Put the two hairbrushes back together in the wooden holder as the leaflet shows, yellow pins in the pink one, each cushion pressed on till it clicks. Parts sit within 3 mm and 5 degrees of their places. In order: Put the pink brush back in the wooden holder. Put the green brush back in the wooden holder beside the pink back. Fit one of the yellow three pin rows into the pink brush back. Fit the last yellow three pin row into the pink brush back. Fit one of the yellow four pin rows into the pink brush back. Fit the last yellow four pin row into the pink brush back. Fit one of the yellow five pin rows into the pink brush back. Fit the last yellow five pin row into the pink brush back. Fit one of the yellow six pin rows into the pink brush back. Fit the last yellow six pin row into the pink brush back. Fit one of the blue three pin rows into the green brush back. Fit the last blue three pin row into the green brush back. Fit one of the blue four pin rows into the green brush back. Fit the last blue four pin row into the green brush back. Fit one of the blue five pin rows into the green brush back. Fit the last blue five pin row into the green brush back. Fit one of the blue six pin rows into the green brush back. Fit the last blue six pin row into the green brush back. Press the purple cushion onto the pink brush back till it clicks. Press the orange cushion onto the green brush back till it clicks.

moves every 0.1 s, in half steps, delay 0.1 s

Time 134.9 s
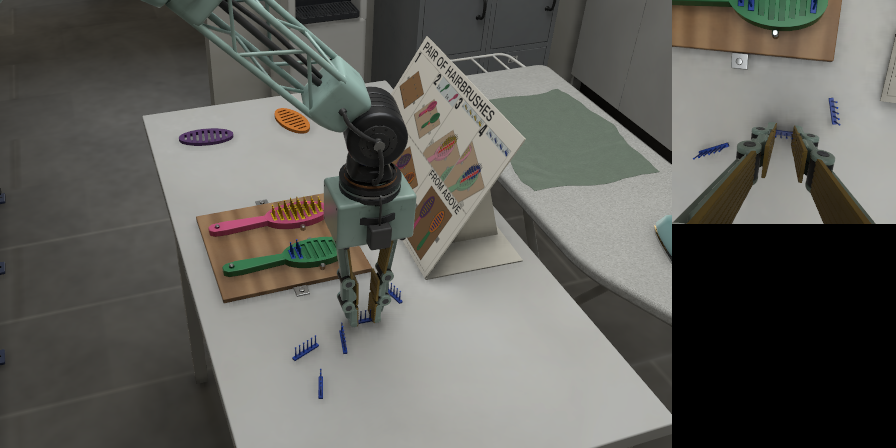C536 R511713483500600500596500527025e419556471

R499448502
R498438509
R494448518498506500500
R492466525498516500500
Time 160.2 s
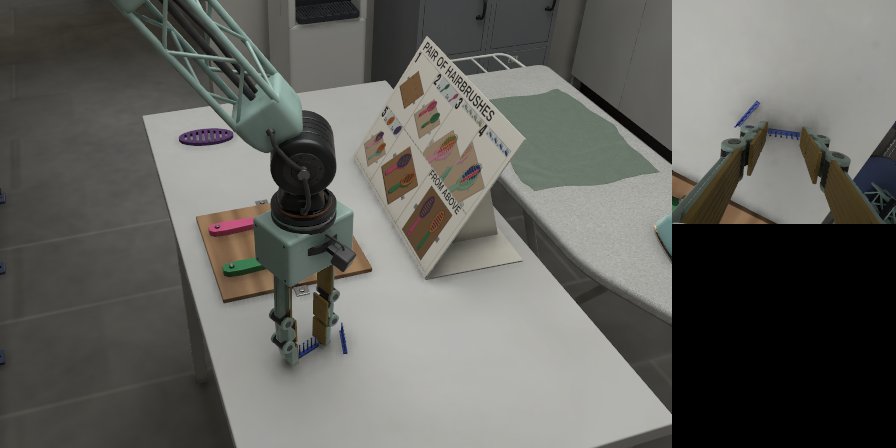C536 R488714465500600500425500434052e409542461

R500500500500500500460
R500500500500500500460
R500500500500500500460
R500500500500500500490
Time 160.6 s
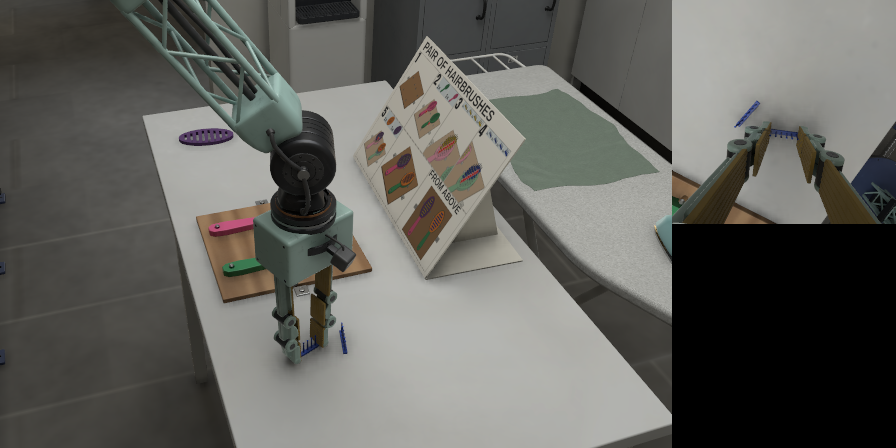C536 R488714465500600500425500434041e409542461

R500500500500500500490
R500500500500500500490
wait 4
R500486500
R500468502
R500444506
R502434514500498500500
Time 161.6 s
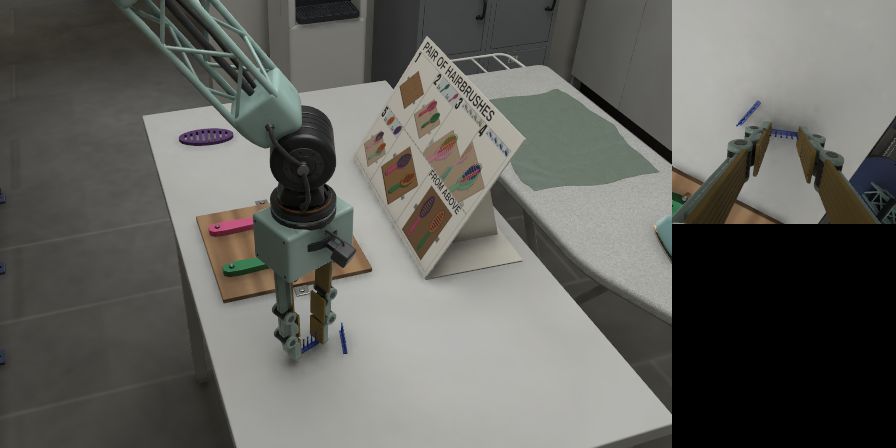C536 R488709465500600500425500434041e406538461

R502444531500486502500
R504466548500474502500
R507488558499468502500
R507496560500464500500
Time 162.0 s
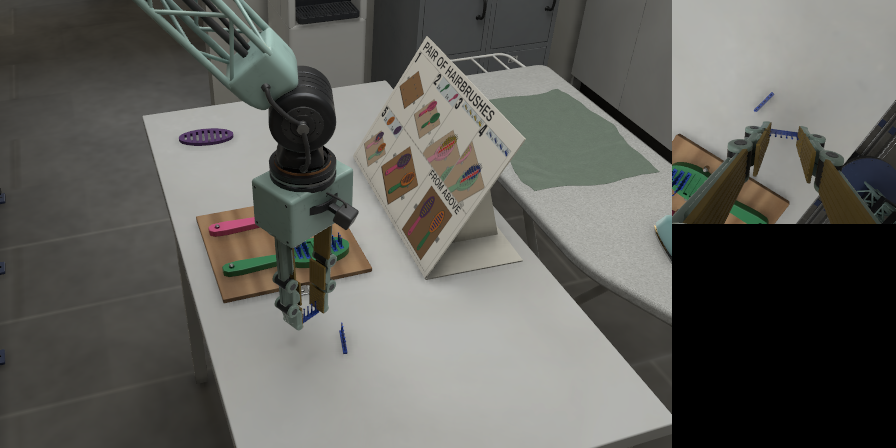C536 R489699473500600500433500425041e402535466

R507502560502462500500
R505500561502462500500
R505500561502462500500
R505500561502462500500
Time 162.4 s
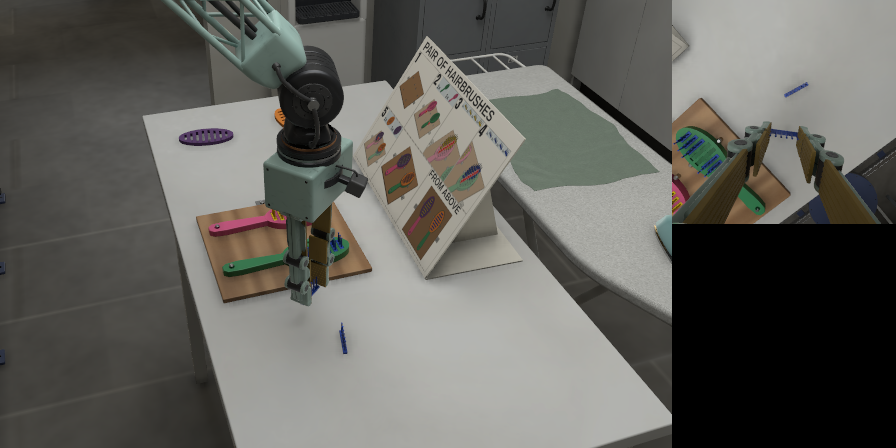C536 R490699486500600500457500410041e403536474

R505500559502464500500
R505500559502464500500
R505500561502462500500
R505500561500462500500
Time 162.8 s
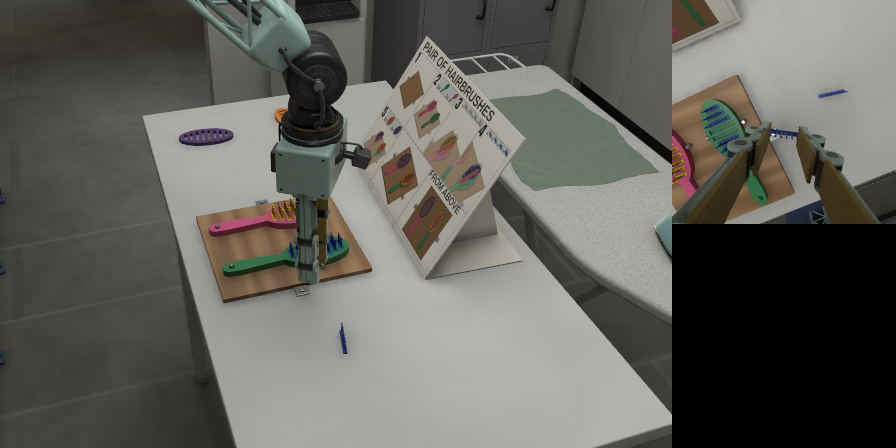C536 R491699498500600500483500401041e403538481

R505500561500462500500
R505500561502464500500
R505502559502464500500
R507504558502464500500
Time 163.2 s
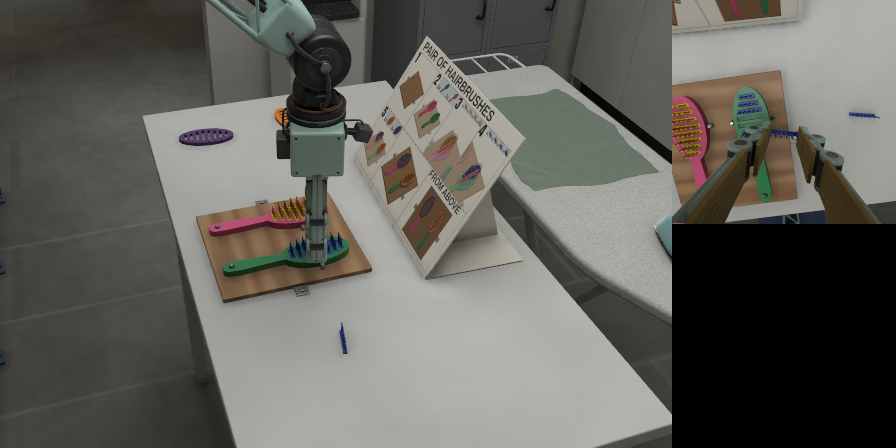C536 R492699511499600499511499401041e404541488

R506510556502468500500
R503518551502476500500
R503522534502488500500
R502520516
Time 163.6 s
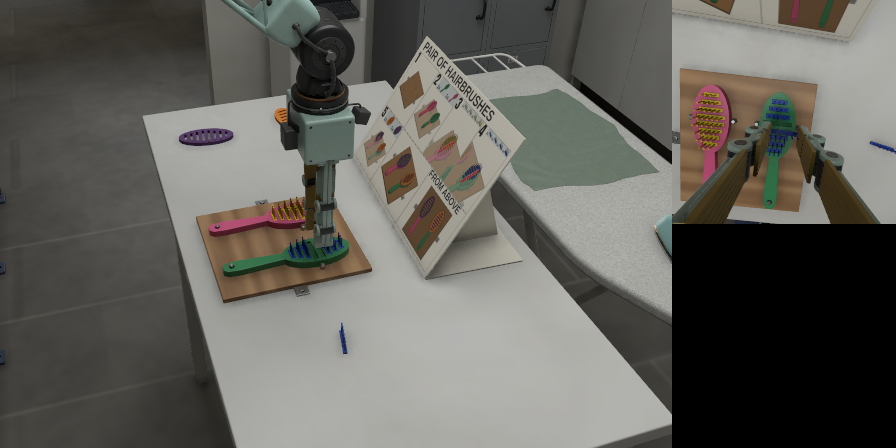C536 R492702523499600499532499405041e405545495

R501512504
hold
hold
R500508500
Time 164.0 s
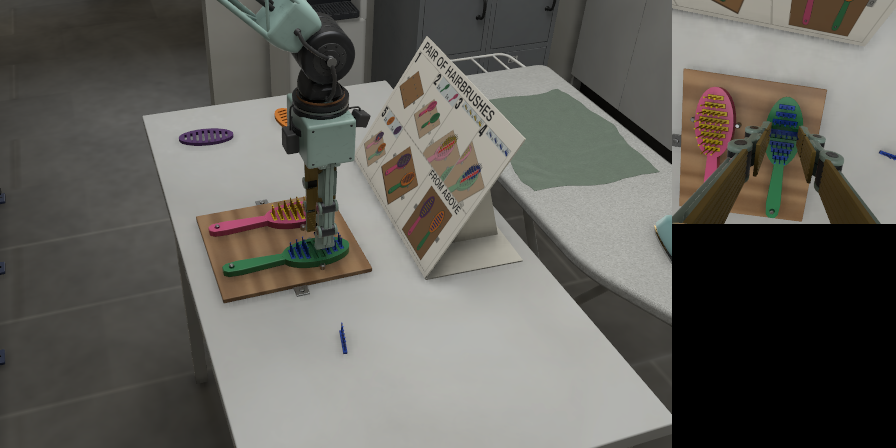C536 R493704524500600500532500405041e406545495

R500516500
R500518500
R500514500
R500512500
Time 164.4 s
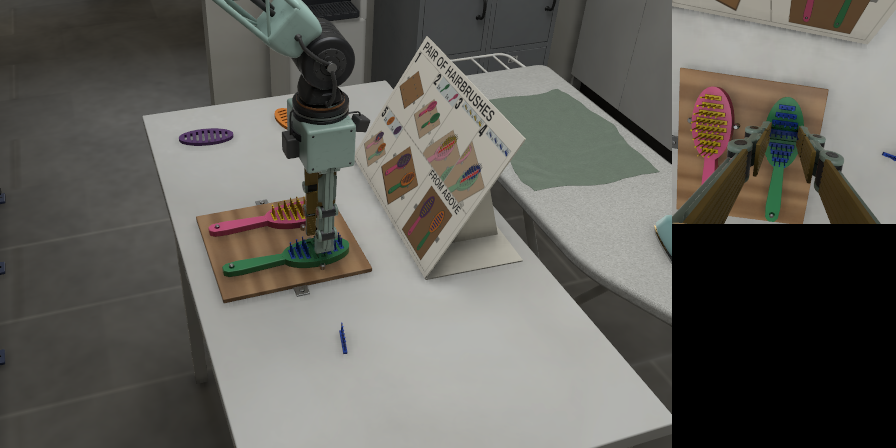C536 R493707524499600500532500405041e407547495

R500510500
R500508500
R500508500
hold
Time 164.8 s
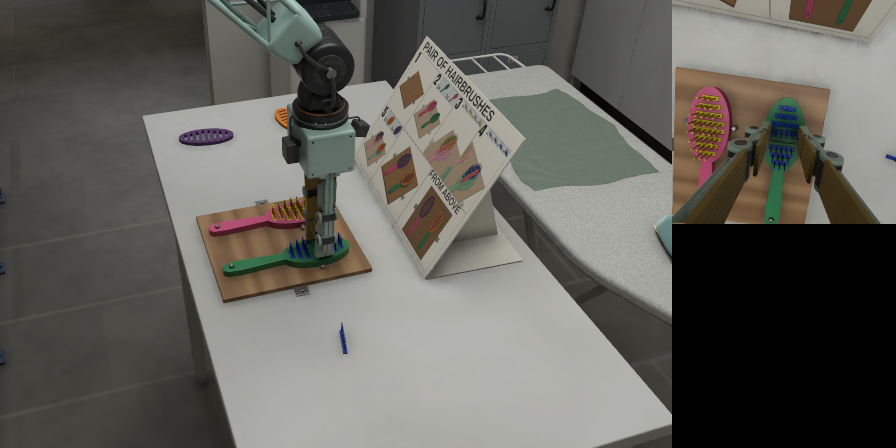C536 R493709524499600500532500405041e408548495

hold
R500502500500500500516
hold
hold
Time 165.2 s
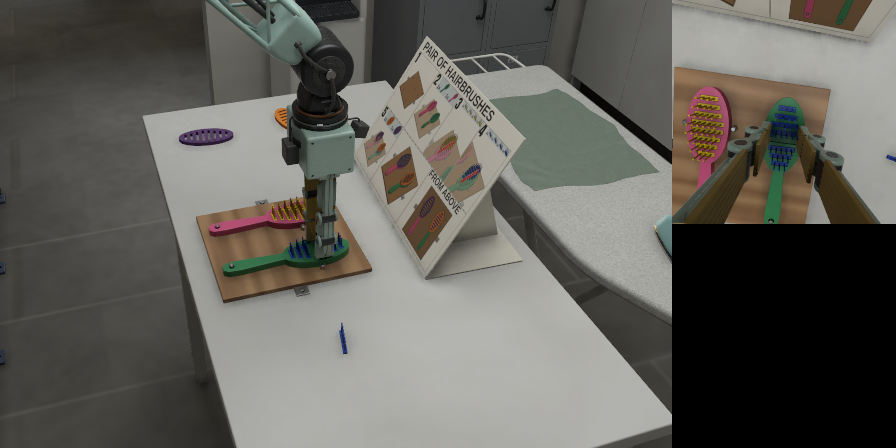C536 R493709524500600500532500405044e408548495

hold
hold
hold
R500486500
R500468500
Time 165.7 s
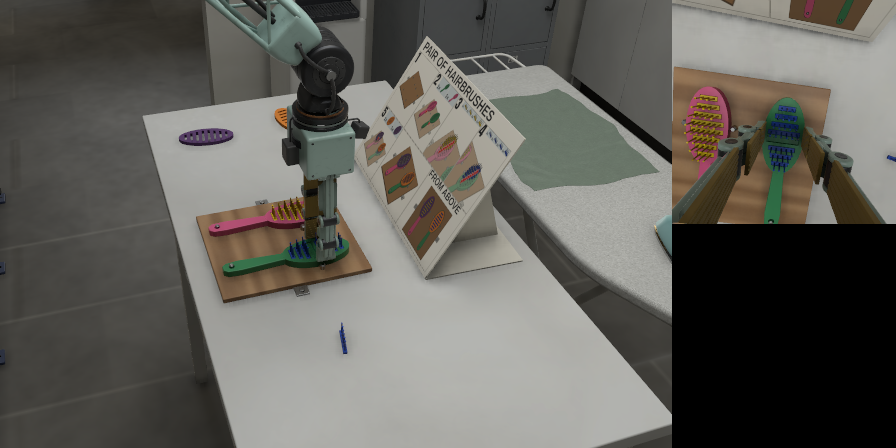C536 R493709524499600500532500405057e407548495

R500446492
R504440474
R508458442500504500500
R513480412500510500497
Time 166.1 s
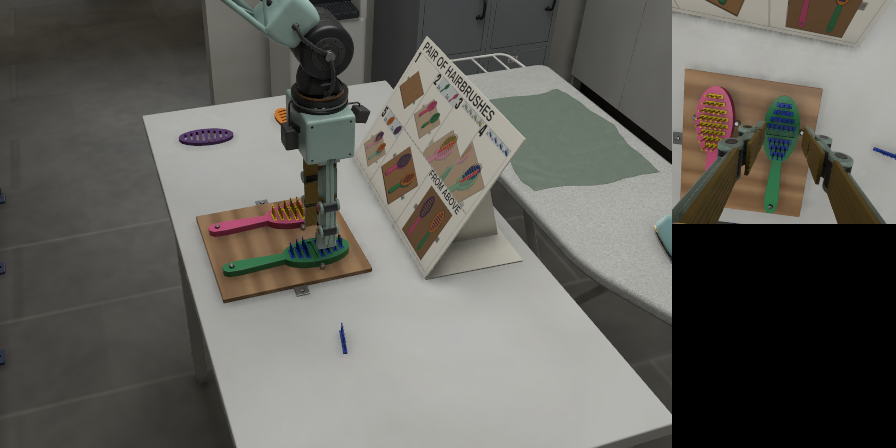C536 R493698520500600500532500405057e403541491

R516500393500512502500
R517504388500514502500
R515506389500514500500
R515506389498514500500
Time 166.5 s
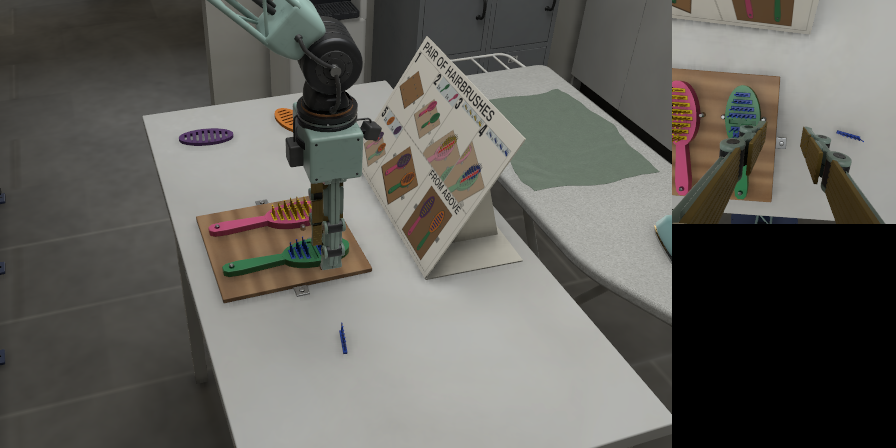C536 R497698498500600501523501403054e406540477

R516508391498512500500
R515516397498512500500
R511530421
R508542449496504499500
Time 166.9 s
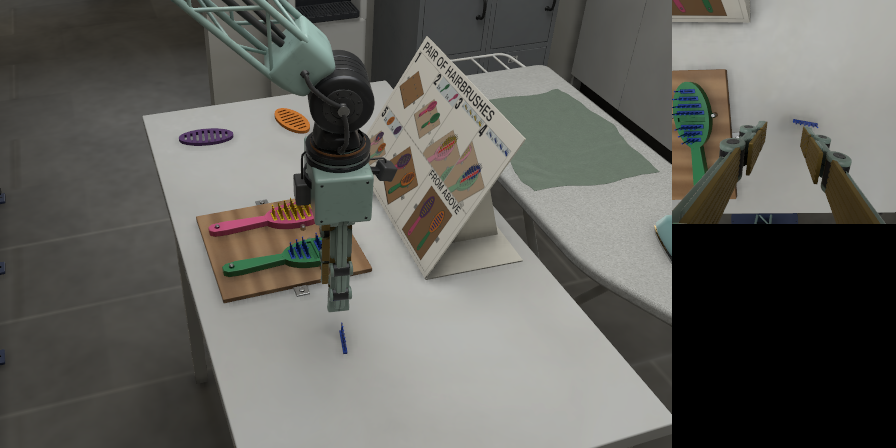C536 R500700475499600502514502401054e409542465

R504542476496502499500
R502528491
R500512498
hold
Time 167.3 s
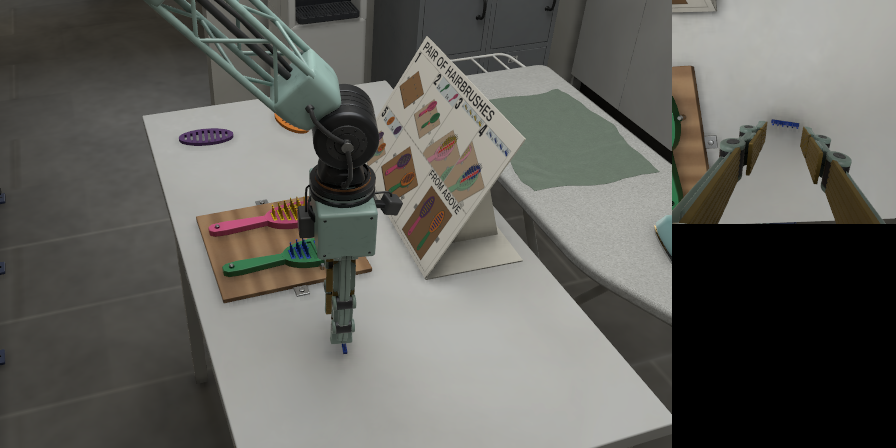C536 R501707470499600501513501401054e412546464

hold
hold
R500512502500502500500
R500522500
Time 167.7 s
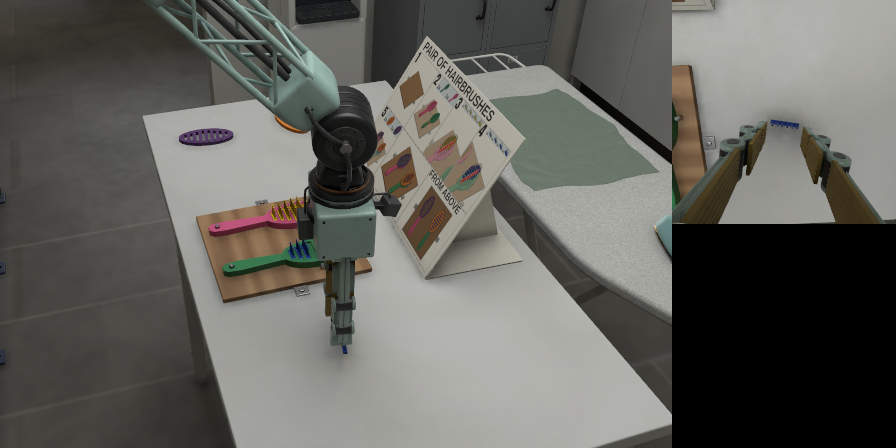C536 R501708470500600500513500401054e412546464

R500528500
R500522500
R500516500
R500512500
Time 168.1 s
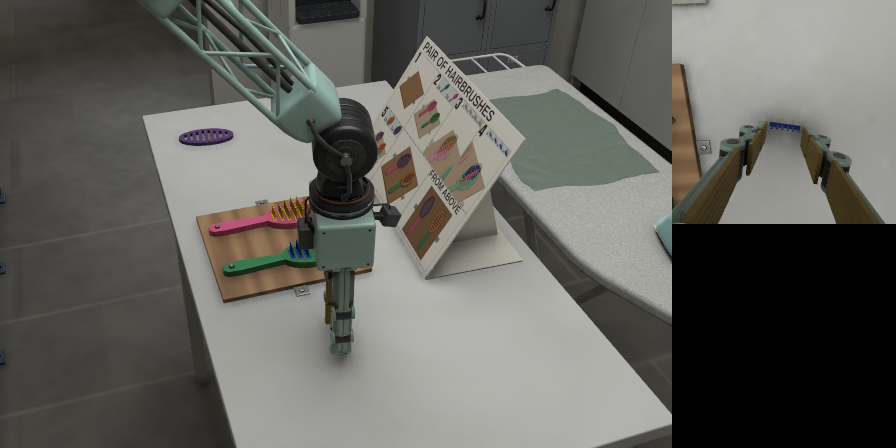C536 R501713471499600500512500401054e414549464

hold
hold
R500500500500500500460
R500500500500500500460
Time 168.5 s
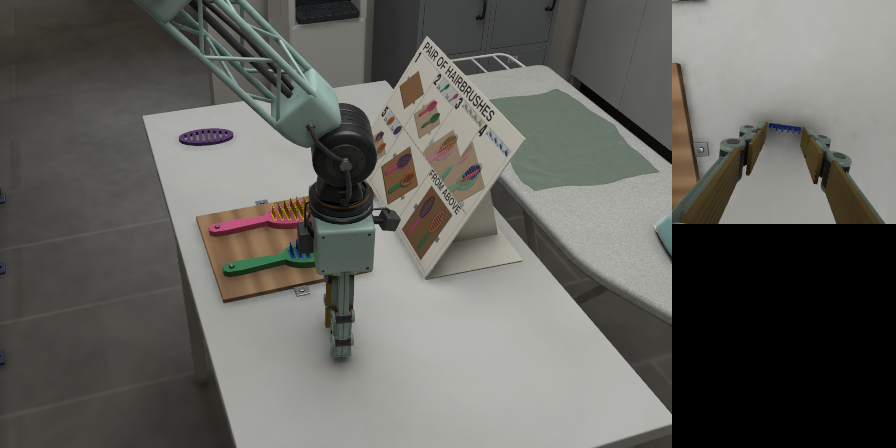C536 R501714471500600500512500401054e415549464

R500500500500500500460
R500500500500500500460
R502500500500500500490
R500500500500500500490
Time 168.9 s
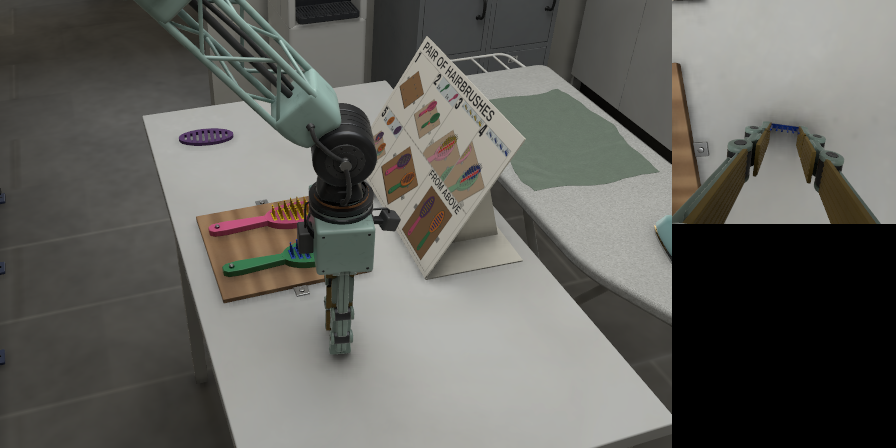C536 R501714471500600500512500401041e415549464

R500500500500500500490
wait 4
R500486500
R500470502
R498442509
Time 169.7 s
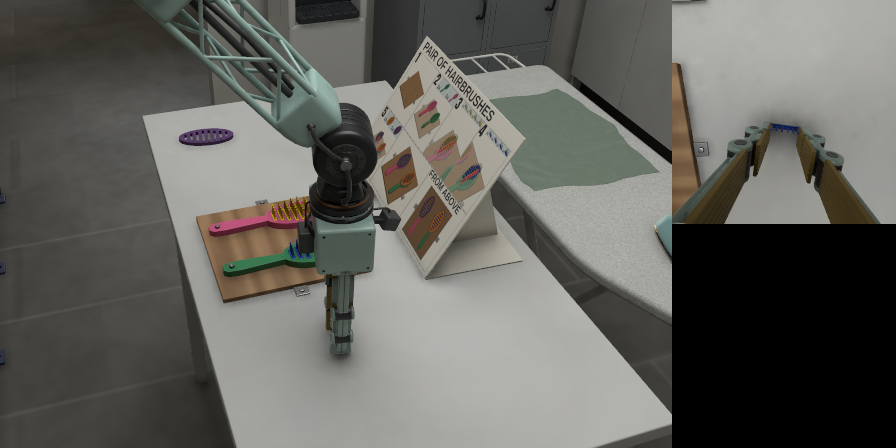C536 R501712471500600500512500401041e413547464

R495428522
R485440553500494502500
R478468584499490502500
R474492601499488502500
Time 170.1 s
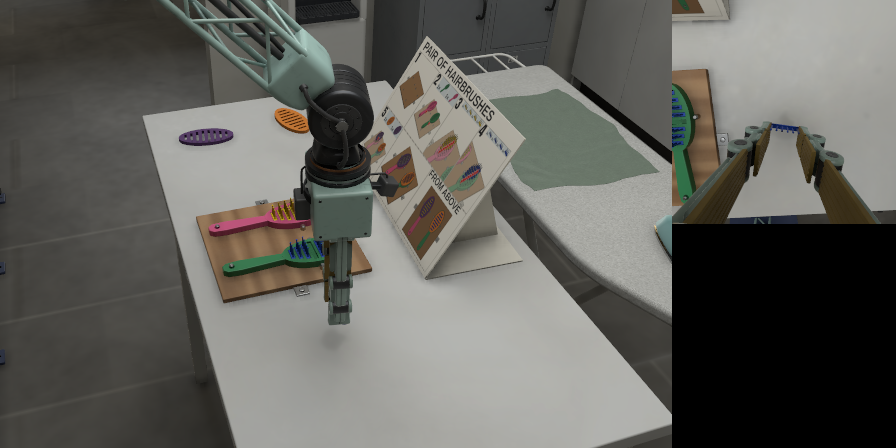C536 R499700478500600501515501401041e407540470

R475498603500486500500
R475500603502486500500
R473500604502486501500
R474500600502486501500
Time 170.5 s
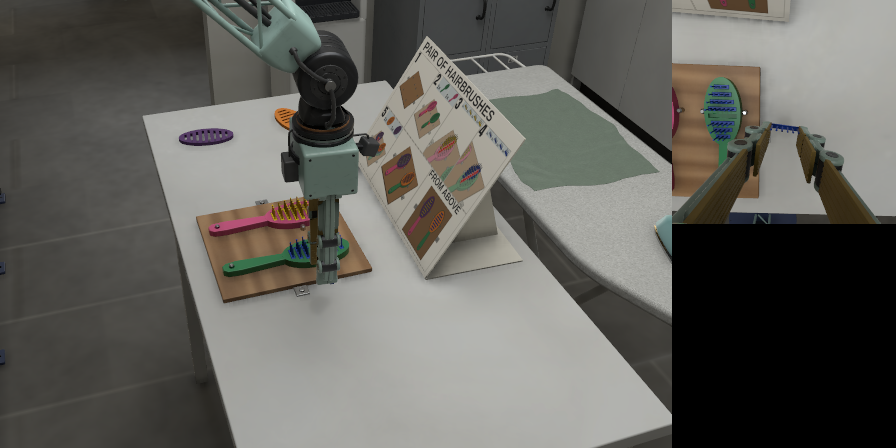C536 R493699500500600499524499403041e404539483

R477504595502488501500
R479512580502492501500
R484520560502494501500
R492522533
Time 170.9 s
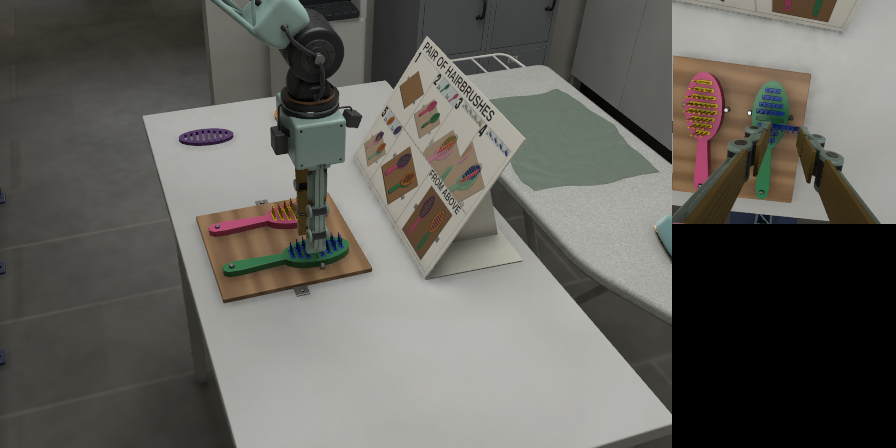C536 R488701519500600499532499405041e402541493

R497520513
R499512502
hold
hold
